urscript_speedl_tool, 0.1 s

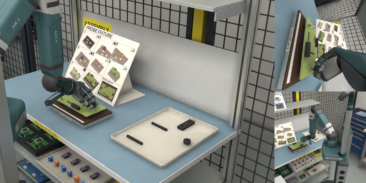R -177 677 1330, 61 79 12, 0 -16 99, 18, tips 16 28 124, 24 60 126, 6 61 125. Base. Camera 1608, 1 42 91, 100 -1 0

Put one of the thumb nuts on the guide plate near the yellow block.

speedl(in_tool([0.008, -0.003, 0.009, 0.00, 0.00, 0.00]), a=5)
rq_move(248)
set_thumb([0.000, 0.000, 0.000])
set_index([0.000, 0.000, 0.000])
set_middle([0.000, 0.000, 0.000])
set_base([0.000, 0.000, 0.00])
